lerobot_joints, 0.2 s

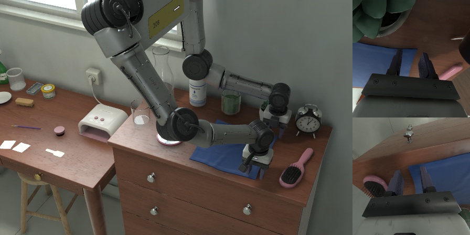R joints 32 2 -73 57 -147 70 -38, 425 17 984, 0 -1 -100, -100 -7 0, 40. L joints 4 -8 15 79 -9 -81 81, 404 258 985, 0 0 -100, 100 7 0, 40. Torso joints 752. Base. Camera 818 -1143 2173, -41 67 -62, 86 51 -3
{"right_j1.pos": 32.1, "right_j2.pos": 2.1, "right_j3.pos": -72.6, "right_j4.pos": 56.9, "right_j5.pos": -146.5, "right_j6.pos": 69.6, "right_j7.pos": -37.5, "right_grip.pos": 42, "left_j1.pos": 3.8, "left_j2.pos": -8.0, "left_j3.pos": 15.0, "left_j4.pos": 78.9, "left_j5.pos": -9.0, "left_j6.pos": -80.7, "left_j7.pos": 80.9, "left_grip.pos": 42, "t1.pos": 751.8, "forward.pos": 0.0, "left.pos": 0.0, "turn_left.pos": 0.0}

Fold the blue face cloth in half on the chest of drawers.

{"right_j1.pos": 32.0, "right_j2.pos": 0.4, "right_j3.pos": -72.9, "right_j4.pos": 52.1, "right_j5.pos": -146.4, "right_j6.pos": 66.5, "right_j7.pos": -38.9, "right_grip.pos": 42, "left_j1.pos": 4.5, "left_j2.pos": -7.6, "left_j3.pos": 15.2, "left_j4.pos": 75.4, "left_j5.pos": -8.8, "left_j6.pos": -77.7, "left_j7.pos": 81.2, "left_grip.pos": 42, "t1.pos": 751.9, "forward.pos": -0.1, "left.pos": 0.0, "turn_left.pos": 0.0}
